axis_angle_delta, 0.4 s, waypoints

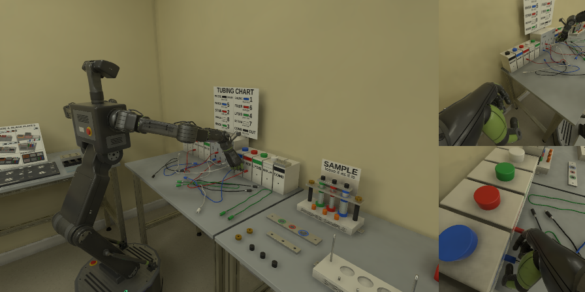R 523 -558 908, 50 26 -82, -24 -87 -42, 18, tips 17 24 107, 17 70 108, 7 44 70, -10 41 61, -22 40 55. L 424 376 1069, -25 -36 -90, -82 57 0, 17, tips 17 -25 106, 17 -70 108, 6 -43 74, -10 -41 66, -21 -39 60. Base. Camera -628 -1280 1445, 77 57 -28, 59 -81 -1

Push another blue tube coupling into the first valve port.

right position: -4.6 0.7 4.1; rotation: -0.25 0.02 0.97 11.8; gripper: 1.7; thumb: 0.0 0.0 -0.1; index: 0.0 0.0 0.0; middle: -0.1 0.0 0.3; ring: 0.0 0.0 0.3; little: 0.0 0.0 0.2
left position: -0.1 0.0 0.0; rotation: -0.89 -0.40 0.21 0.1; gripper: 1.7; thumb: 0.0 0.0 0.0; middle: 0.0 0.0 0.0; ring: 0.0 0.0 0.0; little: 0.0 0.0 0.0
base: 0.0 0.0 0.0
